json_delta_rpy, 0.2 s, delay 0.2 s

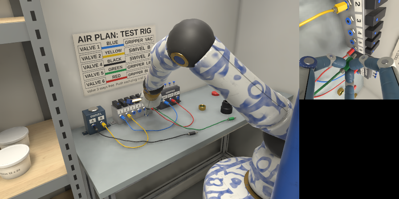R 607 156 103, 72 -18 -67, 51 -52 69, 10, tips 0 -15 132, 8 4 130, -12 8 133. Base. Camera -224 462 532, 85 -32 -41, -37 -93 -5

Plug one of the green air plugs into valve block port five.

{"arm": {"position": {"x": 13.7, "y": 0.9, "z": -15.1}, "rotation": {"roll": -0.2, "pitch": -0.1, "yaw": -0.5}, "grip": 0.00, "index": {"index_x": 0.9, "index_y": 0.6, "index_z": 1.2}}}
